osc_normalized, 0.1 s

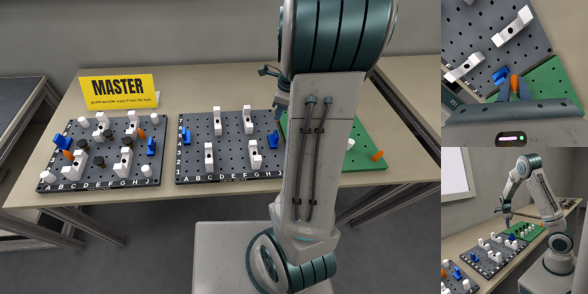R 506 -63 126, 1 0 -100, 89 -45 1, 17. Base. Head -1 54. Camera -4 149 645, 58 -1 -81, -1 -100 0

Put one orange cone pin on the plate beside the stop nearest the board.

[0.019, 0.100, -0.072, 0.000, 0.000, 0.000, 0.99, 0.000, 0.000, 0.000, 0.000, 0.000]
